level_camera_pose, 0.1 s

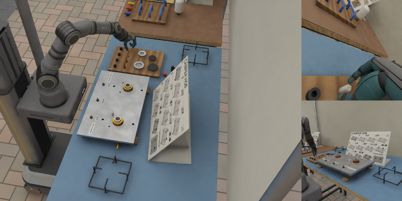R -84 1207 1446, 1 100 0, 82 -1 58, 15, tips 13 20 105, 13 59 106, 6 36 62. Base. Camera 1229, 2 76 65, 100 -3 0
R479802611501600500582499558015t500500500i500500500m500500500 B500500500

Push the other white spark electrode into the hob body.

R479802611501600500582499558006t500506499i501494499
